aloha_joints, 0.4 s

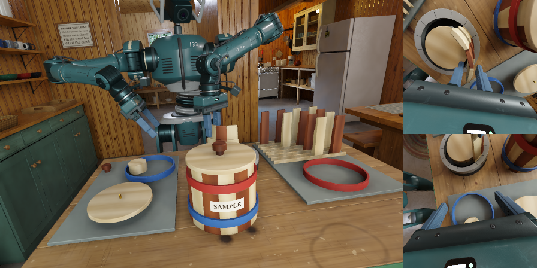R joints 86 53 -94 107 -72 58 137, 441 -118 171, 0 55 -84, 100 1 0, 110. L joints 104 19 -117 87 106 -69 101, 491 72 153, 0 0 -100, 62 -78 0, 28. Torso joints 481. Base. Camera 1155 -17 372, -95 7 -32, 10 99 -8
[1.822, 0.335, -2.040, 1.526, 1.842, -1.204, 1.759, 0.25, 1.496, 0.918, -1.640, 1.865, -1.264, 1.011, 2.385, 1.00, 0.481, 0.000, 0.000, 0.000]

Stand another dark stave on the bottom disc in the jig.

[1.837, 0.340, -2.028, 1.530, 1.853, -1.222, 1.756, 0.25, 1.496, 0.918, -1.640, 1.865, -1.264, 1.011, 2.385, 1.00, 0.481, 0.000, 0.000, 0.000]
